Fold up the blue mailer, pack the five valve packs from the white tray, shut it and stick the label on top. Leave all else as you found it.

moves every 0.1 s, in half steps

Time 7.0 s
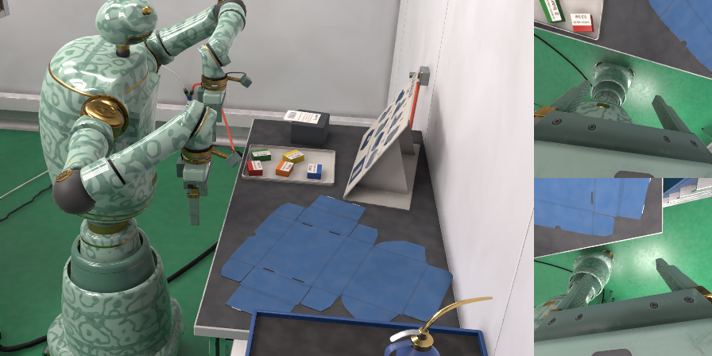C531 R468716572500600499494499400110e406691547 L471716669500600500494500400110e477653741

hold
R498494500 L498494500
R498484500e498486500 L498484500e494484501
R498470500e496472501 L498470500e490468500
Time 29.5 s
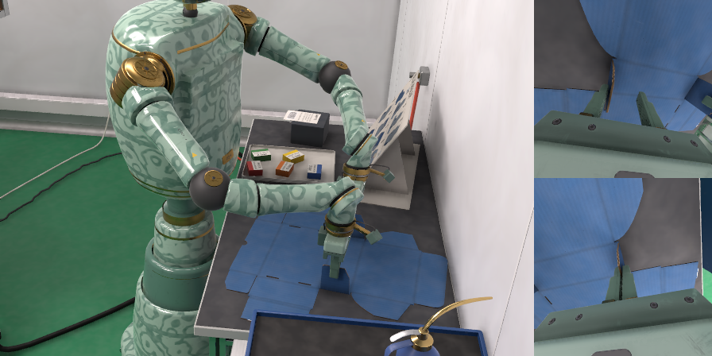C531 R548755567500600500473500404002e476693556 L561757618494598480474479406051e553685698

L499500496
hold
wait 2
L502500498
hold
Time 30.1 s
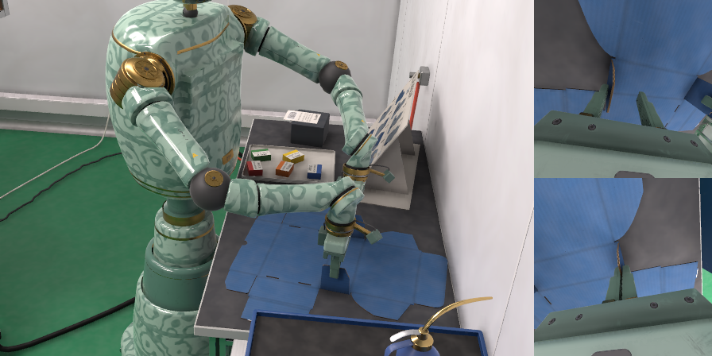C531 R548755567500600500474500404001e476693556 L561757618494598480474479406051e553685698

hold
hold
L500498488494500501500
L500496478488500502500
L496500468484500503500
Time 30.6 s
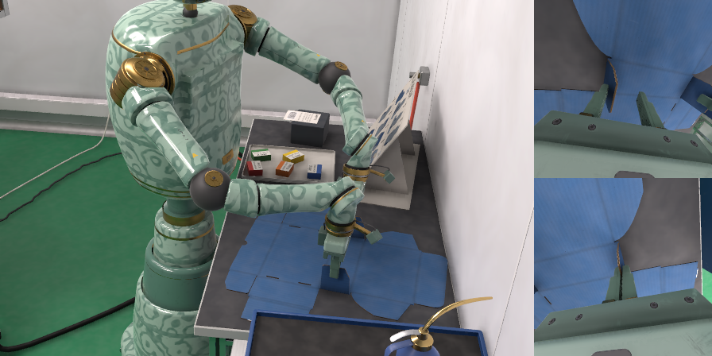C531 R548755567500600500474500404001e476693556 L561756616493597476474475407051e553686698

L492508461483500505500
L490520461483500505500
R497514494502500500520 L492530469487500505500
R497512496508500498500 L496534480490500502500
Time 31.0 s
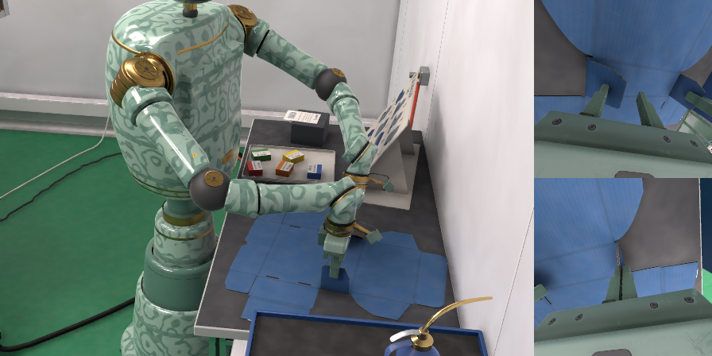C531 R548755566501600501474501404014e476693556 L559760609490593465475464410050e550691696

R501510506518500497528 L498534488492500502500
R509498535527500493500 L499522496
R514486560533502490508
R515494566533500490500
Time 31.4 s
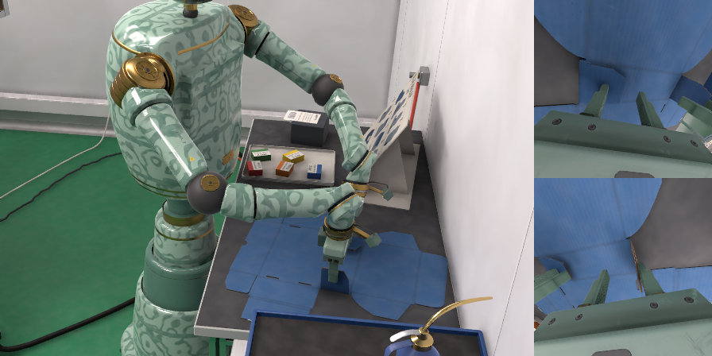C531 R549756571504599515474516405050e474695556 L559764607489592462475461411050e548694695

R515508556531500492500
R512522542525500493500
R508532531519500494500
R503534518511500496500
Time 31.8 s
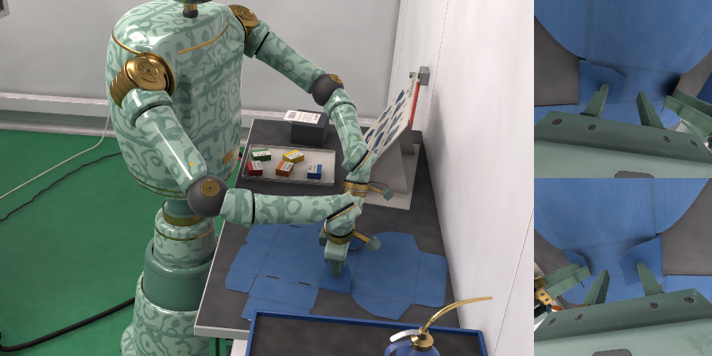C531 R552759582510593536475537410050e474699559 L559764607489592462475461411050e548694695

R499524506 L498500502
R497496494496500501500 L502484510504500499500
R494468481493500504506 L504466522510500498506
R491452463487500505500 L509452537515500495500
